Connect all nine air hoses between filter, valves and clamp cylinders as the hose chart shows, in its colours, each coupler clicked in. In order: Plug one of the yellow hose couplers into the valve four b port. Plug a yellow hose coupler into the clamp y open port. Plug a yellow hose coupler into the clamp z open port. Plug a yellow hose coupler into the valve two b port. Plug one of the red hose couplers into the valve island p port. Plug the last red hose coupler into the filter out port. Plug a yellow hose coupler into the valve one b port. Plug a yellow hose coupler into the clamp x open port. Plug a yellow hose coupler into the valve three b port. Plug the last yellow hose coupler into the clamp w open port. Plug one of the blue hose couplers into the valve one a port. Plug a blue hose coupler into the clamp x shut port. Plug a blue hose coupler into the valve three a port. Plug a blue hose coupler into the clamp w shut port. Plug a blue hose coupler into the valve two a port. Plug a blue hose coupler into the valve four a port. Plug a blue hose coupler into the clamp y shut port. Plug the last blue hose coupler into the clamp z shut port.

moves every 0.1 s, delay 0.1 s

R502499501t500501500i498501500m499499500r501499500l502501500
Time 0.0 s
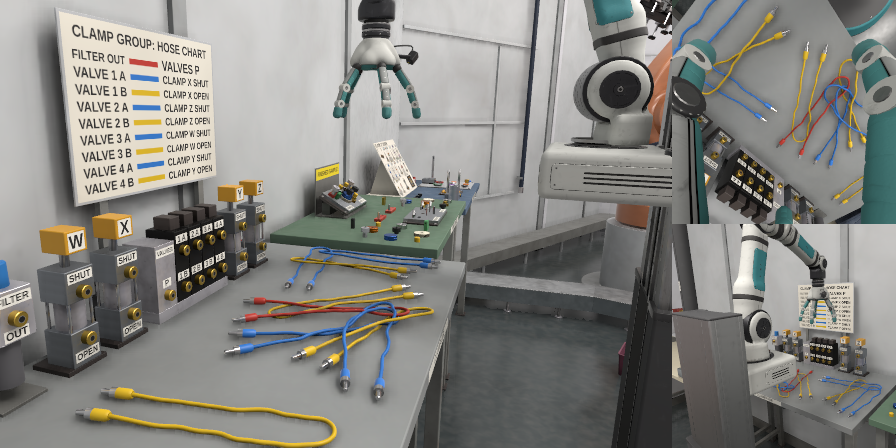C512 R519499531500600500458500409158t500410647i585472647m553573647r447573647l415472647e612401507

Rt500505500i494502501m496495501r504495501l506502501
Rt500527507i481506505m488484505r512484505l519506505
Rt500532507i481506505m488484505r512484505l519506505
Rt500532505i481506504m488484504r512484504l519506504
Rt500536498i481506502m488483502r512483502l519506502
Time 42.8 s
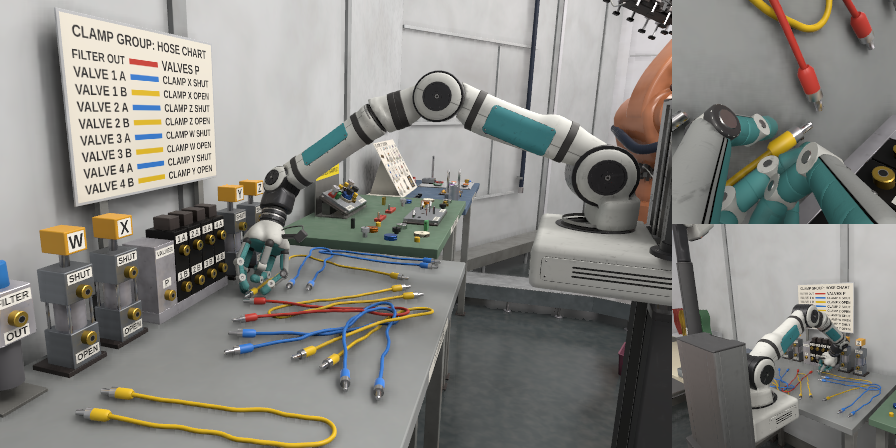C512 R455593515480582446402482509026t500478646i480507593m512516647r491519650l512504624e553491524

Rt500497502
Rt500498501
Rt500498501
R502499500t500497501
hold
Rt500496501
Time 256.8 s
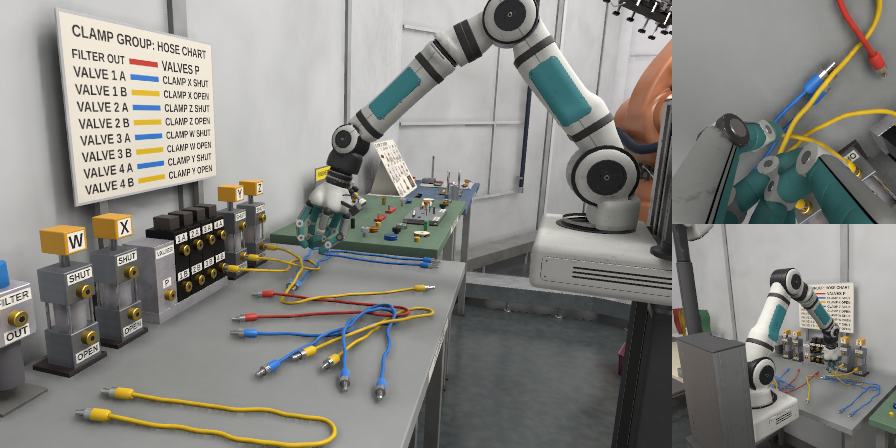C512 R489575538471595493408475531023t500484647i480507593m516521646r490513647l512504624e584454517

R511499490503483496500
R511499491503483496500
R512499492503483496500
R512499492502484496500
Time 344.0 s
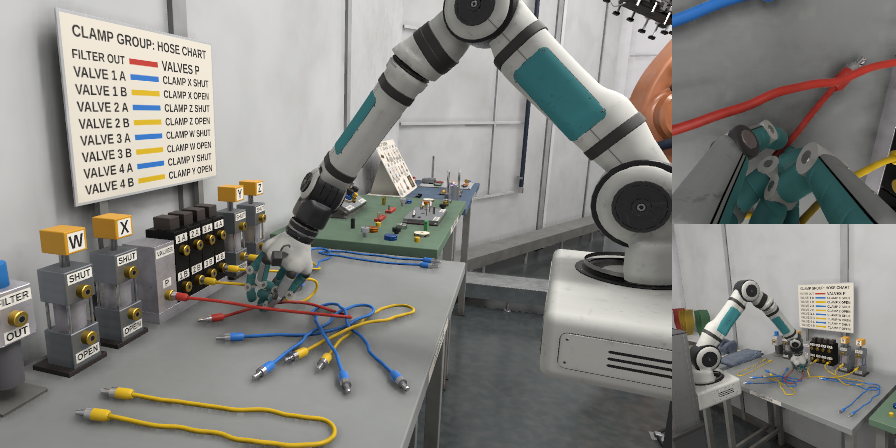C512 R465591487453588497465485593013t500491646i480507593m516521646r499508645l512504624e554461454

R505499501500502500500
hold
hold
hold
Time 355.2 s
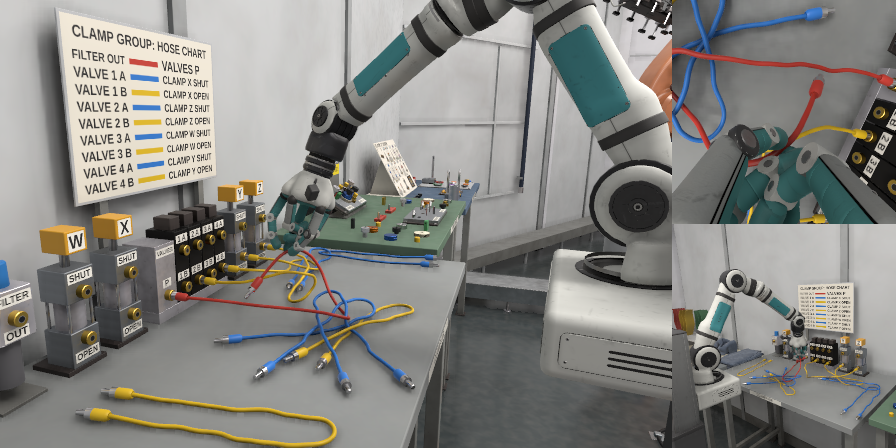C512 R477563488469594488438489578014t500491646i480507593m516521646r499510646l512504624e569450448

R503509501
R502510500
R501511500500499500500
R501511501
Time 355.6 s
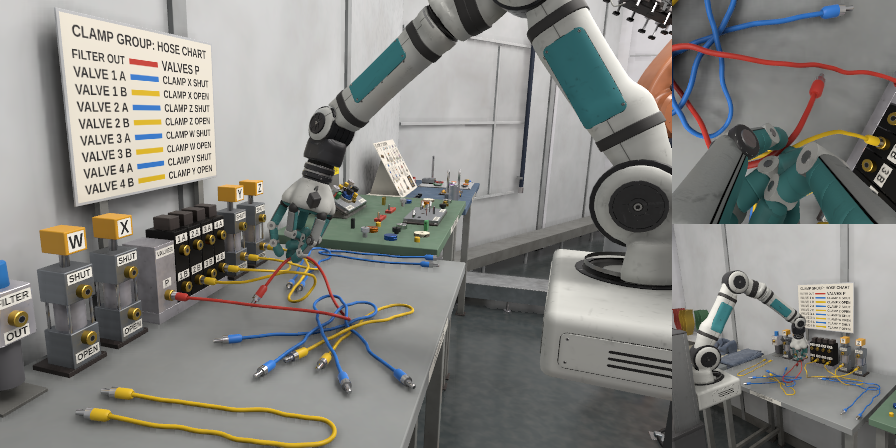C512 R478568489471595488437490577014t500491646i480507593m516521646r499510646l512504624e566452449

R501512501
R501512500500500501500
R501512500499500502500
R501512500498500503500
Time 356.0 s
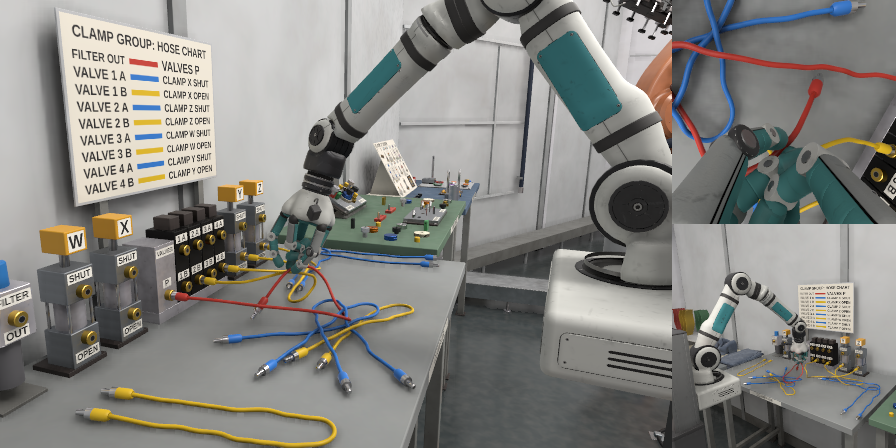C512 R478574489471595488436490576014t500491646i480507593m516521646r499510646l512504624e564453451

R501512499498500504500
R501511499499500505500
R501511499498500505500
R501511500498500504500
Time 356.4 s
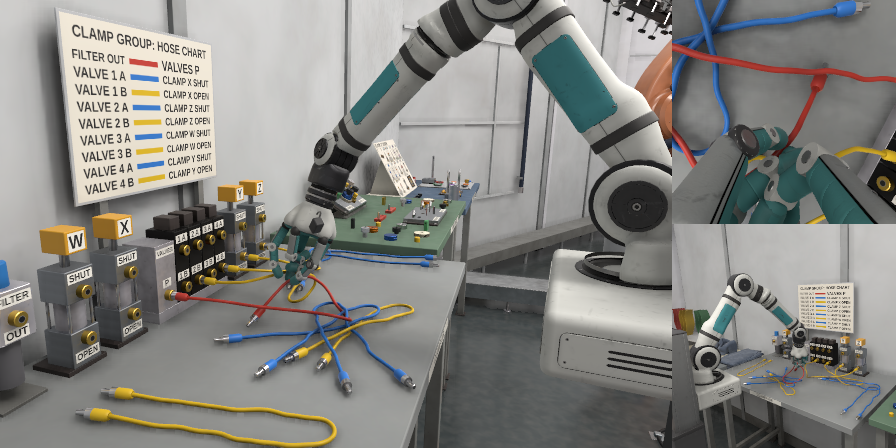C512 R478579488465593486437488576014t500491646i480507593m516521646r499510646l512504624e563455453

R500512500498500504500
R498511499499499504500
R497511498499499504500
R497510497499500503500
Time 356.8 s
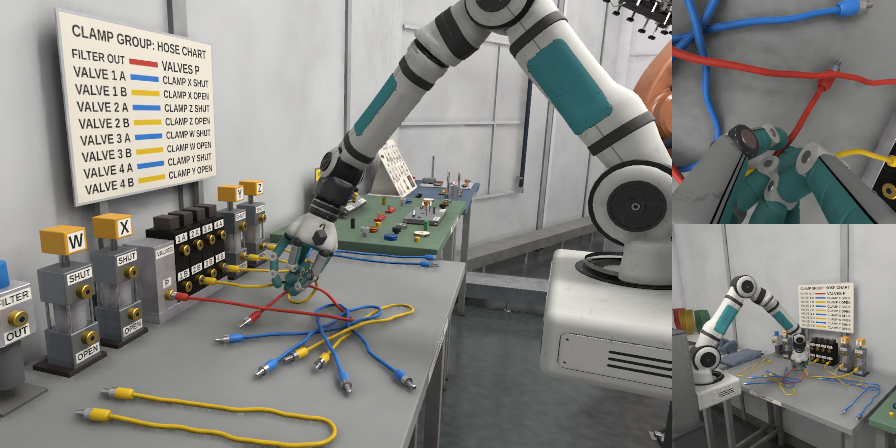C512 R477584488460590483437486576014t500491646i480507593m516521646r499510646l512504624e561457456

R497509497499499503500
R496509497499499503500
R497506498499500502500
R499503499499500501500
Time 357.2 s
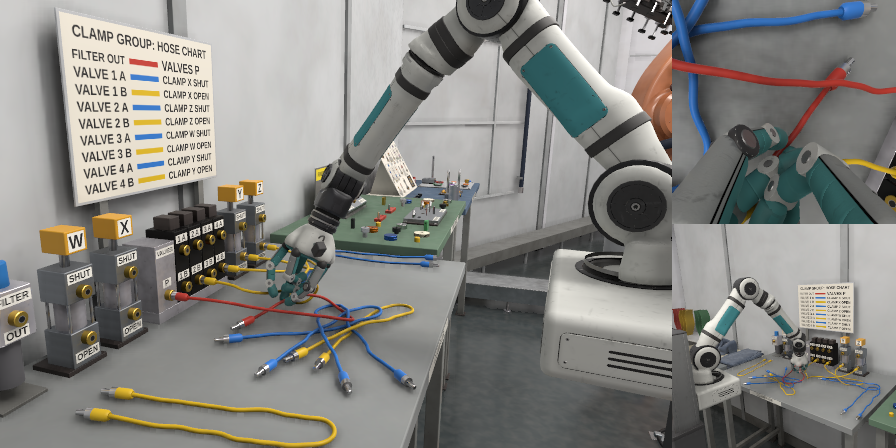C512 R475589487456588481437485576014t500491646i480507593m516521646r499510646l512504624e558459457

hold
R501500500
hold
hold
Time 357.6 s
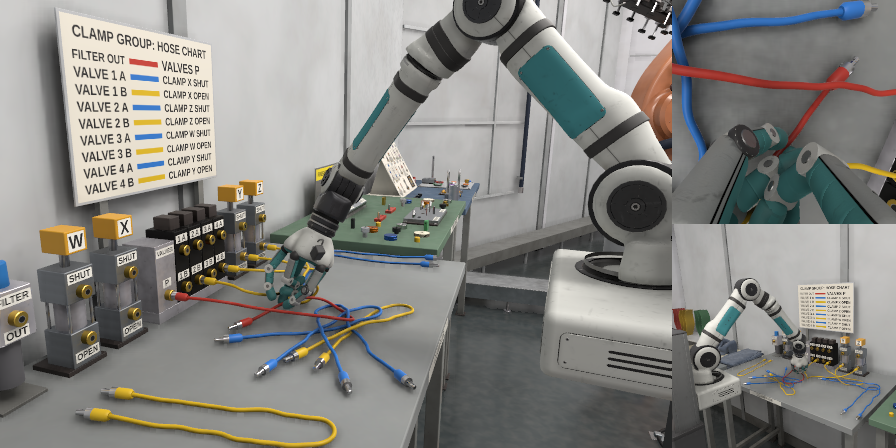C512 R474590486456588481437485576014t500491646i480507593m516521646r499510646l512504624e558460458

hold
hold
R500500500
hold
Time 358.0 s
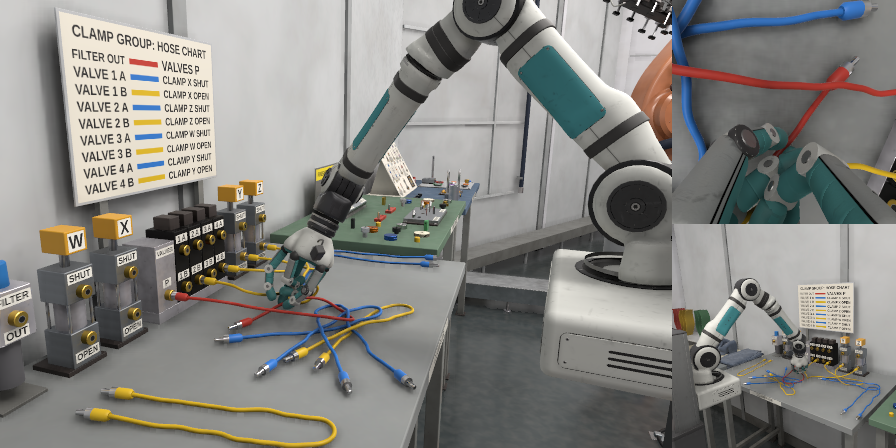C512 R474590486456588481437485576014t500491646i480507593m516521646r499510646l512504624e558460458

hold
hold
hold
hold
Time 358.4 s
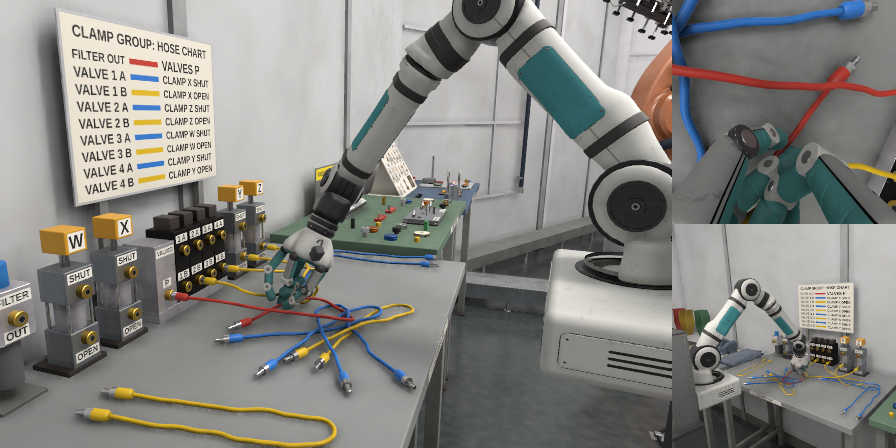C512 R474590486456588481437485576014t500491646i480507593m516521646r499510646l512504624e558460458

hold
hold
hold
hold
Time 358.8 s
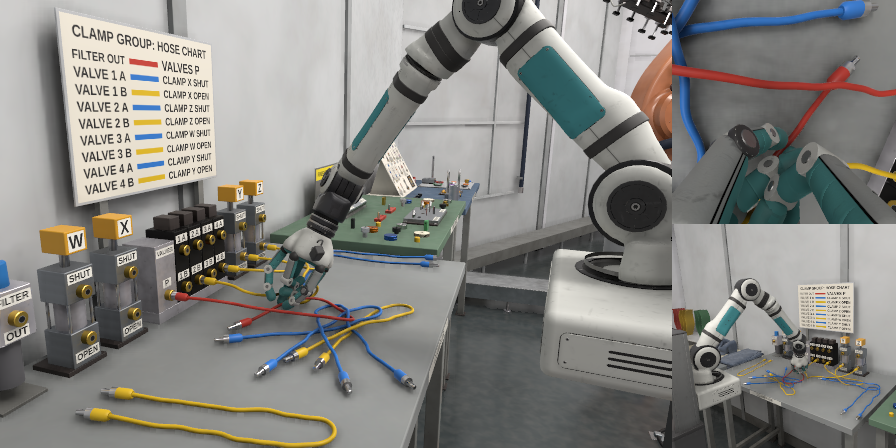C512 R474590486456588481437485576014t500491646i480507593m516521646r499510646l512504624e558460458

hold
hold
hold
hold
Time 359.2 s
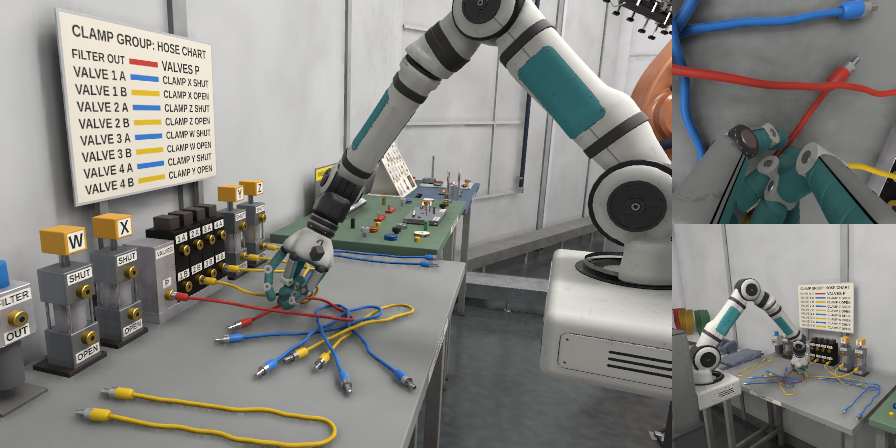C512 R474590486456588481437485576014t500491646i480507593m516521646r499510646l512504624e558460458

hold
hold
hold
hold
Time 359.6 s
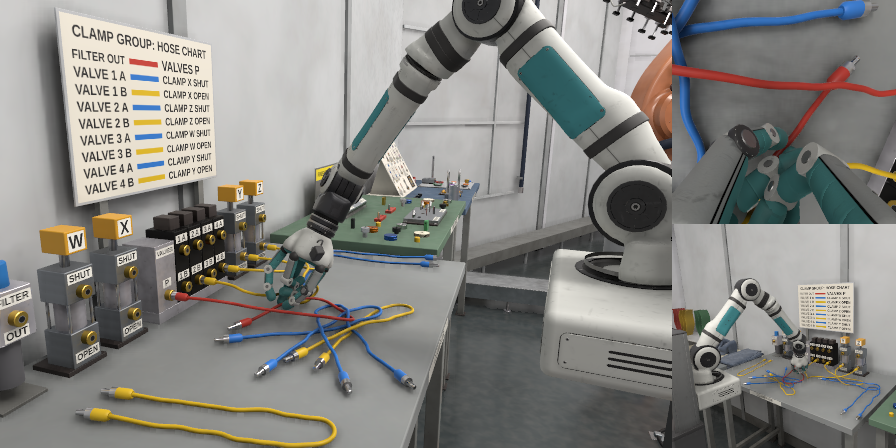C512 R474590486456588481437485576014t500491646i480507593m516521646r499510646l512504624e558460458

hold
hold
hold
hold
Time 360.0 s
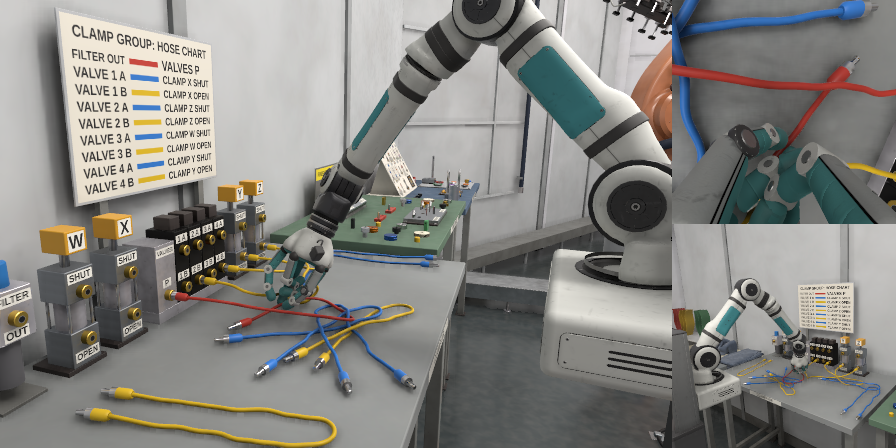C512 R474590486456588481437485576014t500491646i480507593m516521646r499510646l512504624e558460458

hold
hold
hold
hold
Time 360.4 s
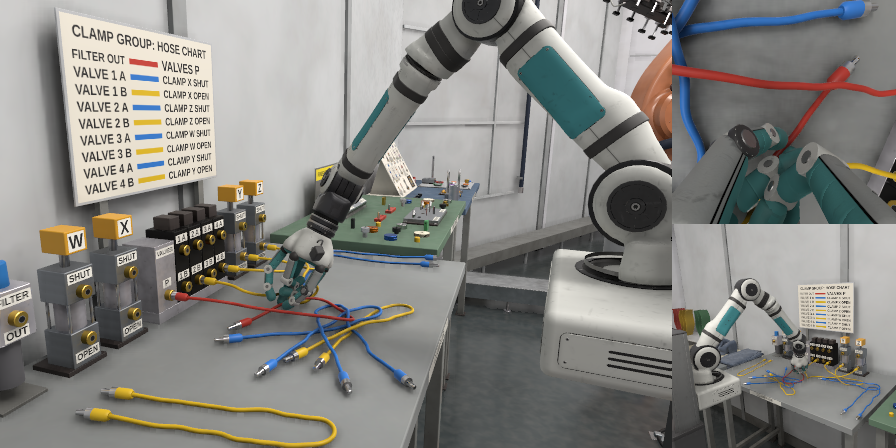C512 R474590486456588481437485576014t500491646i480507593m516521646r499510646l512504624e558460458

hold
hold
hold
hold
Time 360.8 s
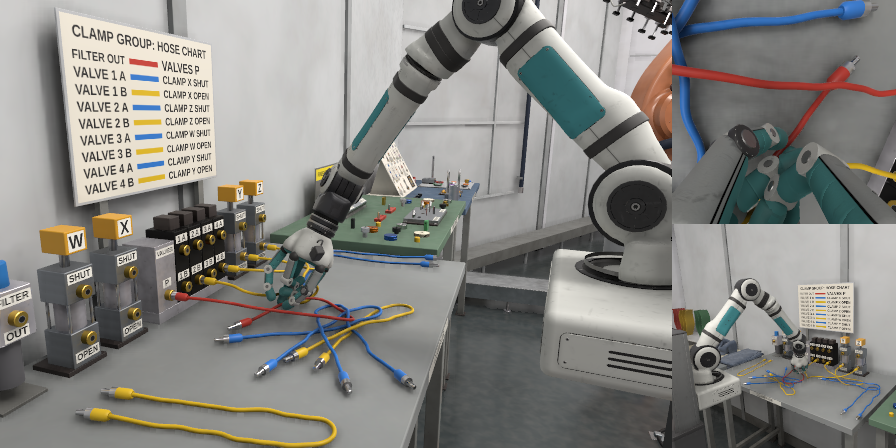C512 R474590486456588481437485576014t500491646i480507593m516521646r499510646l512504624e558460458

hold
hold
hold
hold
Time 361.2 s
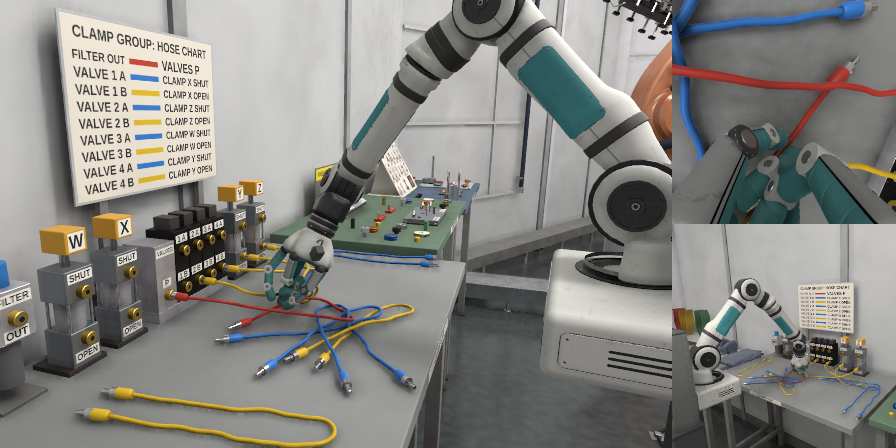C512 R474590486456588481437485576014t500491646i480507593m516521646r499510646l512504624e558460458

hold
hold
hold
hold
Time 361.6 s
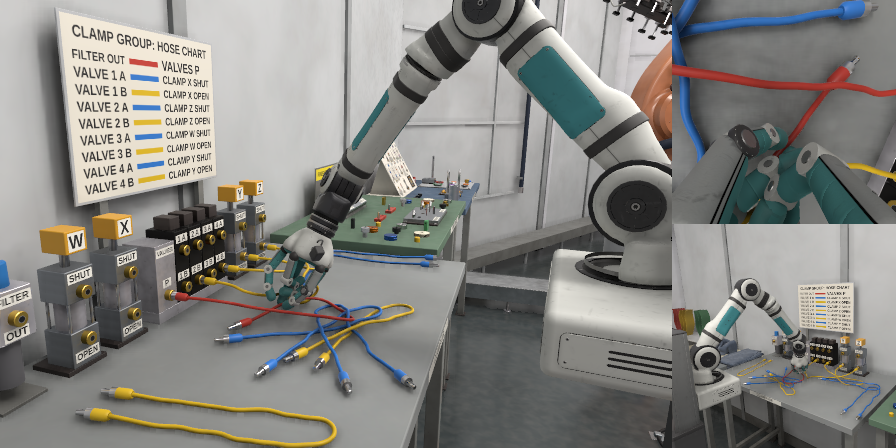C512 R474590486456588481437485576014t500491646i480507593m516521646r499510646l512504624e558460458

hold
hold
hold
hold
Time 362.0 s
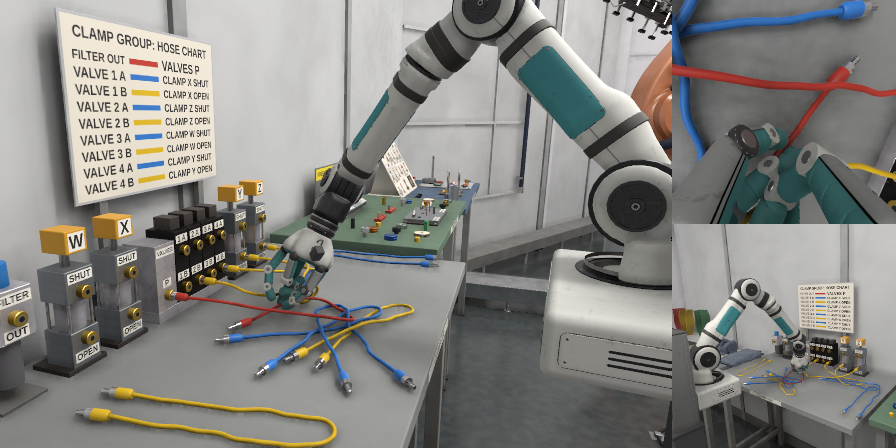C512 R474590486456588481437485576014t500491646i480507593m516521646r499510646l512504624e558460458

hold
hold
hold
hold
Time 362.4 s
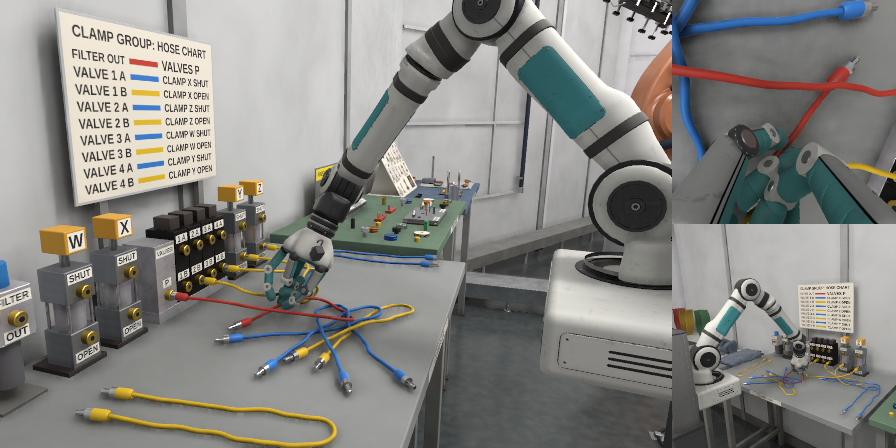C512 R474590486456588481437485576014t500491646i480507593m516521646r499510646l512504624e558460458

hold
hold
hold
hold
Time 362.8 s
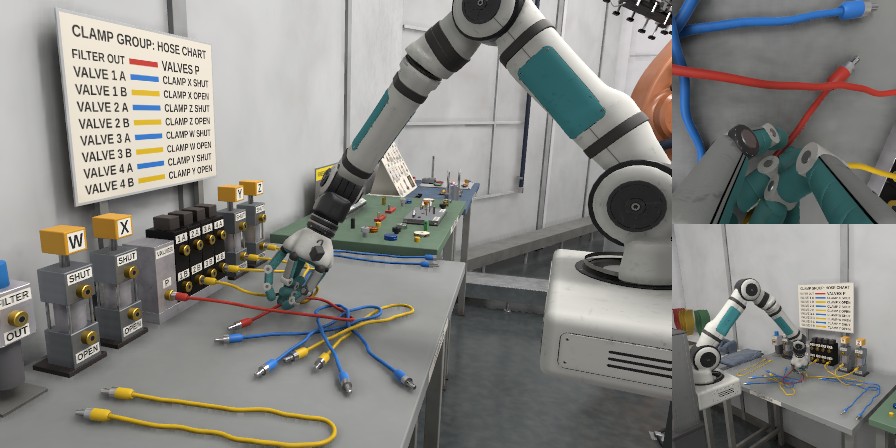C512 R474590486456588481437485576014t500491646i480507593m516521646r499510646l512504624e558460458

hold
hold
hold
hold
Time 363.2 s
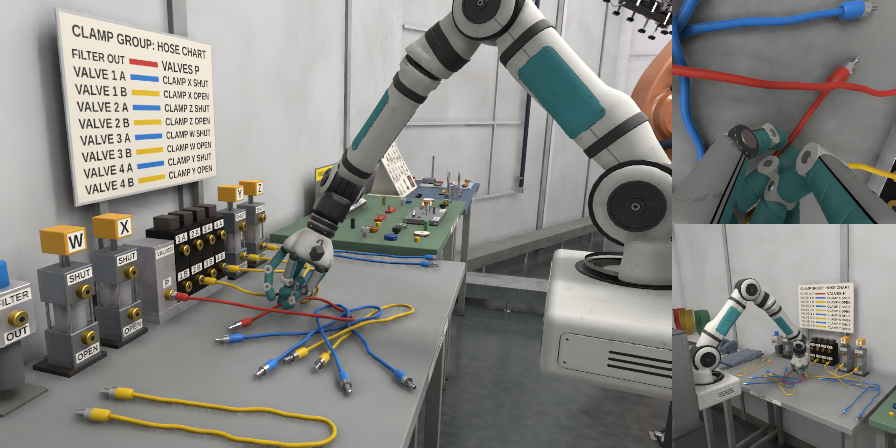C512 R474590486456588481437485576014t500491646i480507593m516521646r499510646l512504624e558460458

hold
hold
hold
R500499499
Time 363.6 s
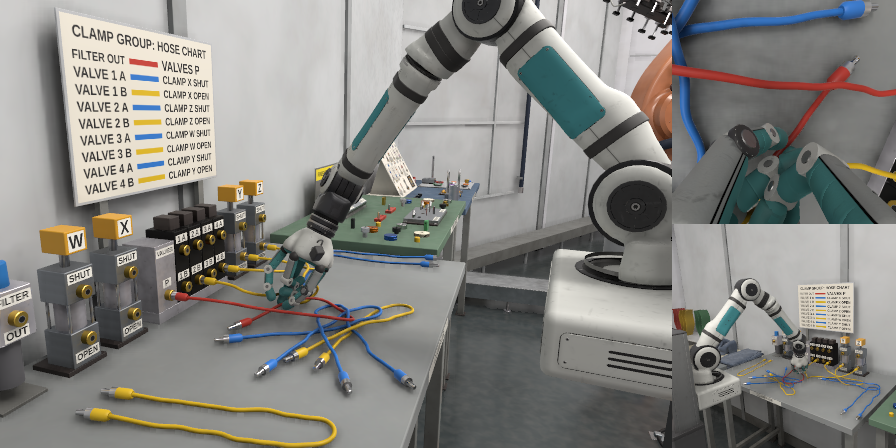C512 R474590486456588481437485576014t500491646i480507593m516521646r499510646l512504624e558460458

R498499499500501501500
R494499498500503501500
R492500497500504500500
R490500497500504500500
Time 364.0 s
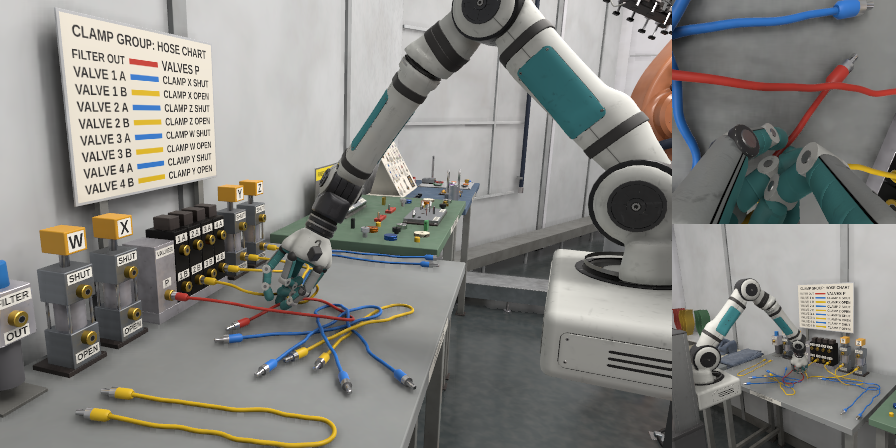C512 R472590486455587482439485578014t500491646i480507593m516521646r499510646l512504624e557460457

R490499497500504500500
R490499496500504500500
R490499495
R490499495
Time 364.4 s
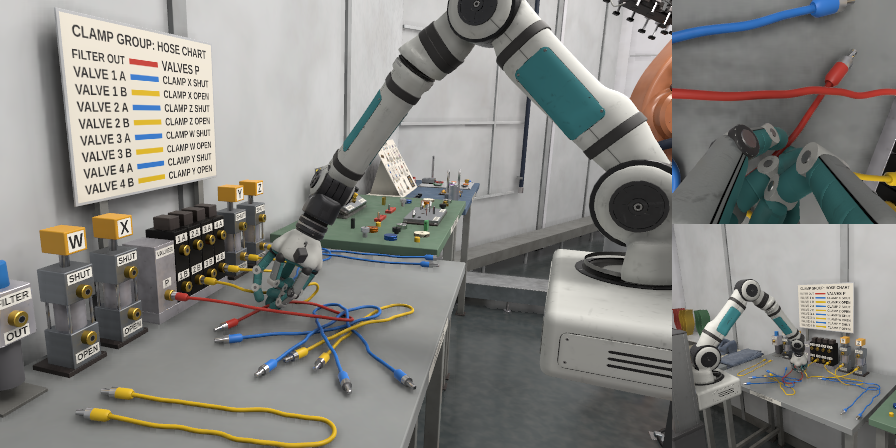C512 R467590484454588485444485581014t500491646i480507593m516521646r499510646l512504624e555461456

R490500495500499500500
R490500495499498500500
R490499495
R491499494500498501500
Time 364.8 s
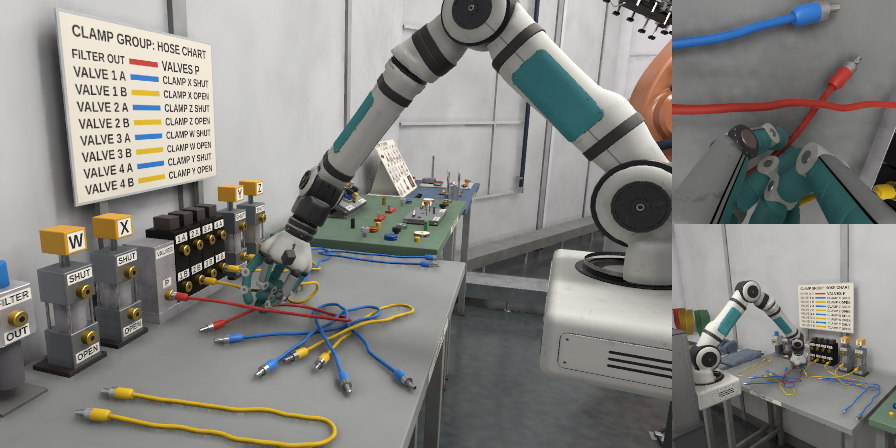C512 R462590482455588484442485580014t500491646i480507593m516521646r499510646l512504624e552463455

R490499494
R491499495500498500500
R492499496500498500500
R494499497
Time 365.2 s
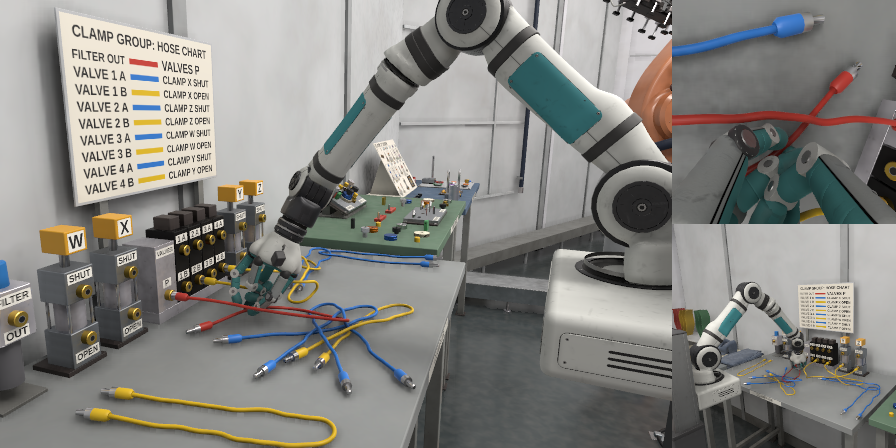C512 R457590479455588483440485579014t500491646i480507593m516521646r499510646l512504624e550465454

R497500497500499500500
hold
hold
hold
